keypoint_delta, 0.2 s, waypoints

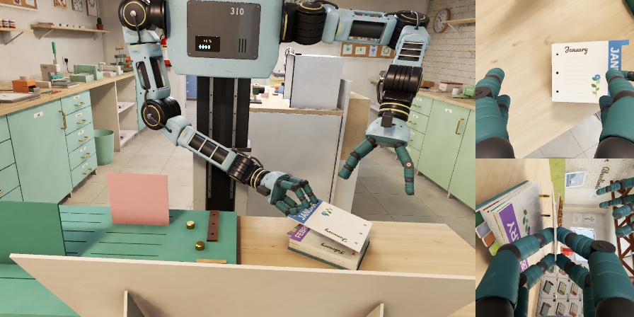R 188 362 708, 73 13 -67, 11 -99 -7, 0, tips 18 -5 130, 19 6 130, -19 7 130, -19 -4 131. L 306 261 636, -23 91 -36, -84 0 54, 112, tips 18 66 131, 19 -66 131, -19 -66 131, -19 66 131. Base. Camera 441, 1 33 94, 100 -4 0

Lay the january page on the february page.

R500501500500500500500500500t500518489i500467475m500468476r500532477 L500500500t500500500i500500500m500500500r500500500 B500500500
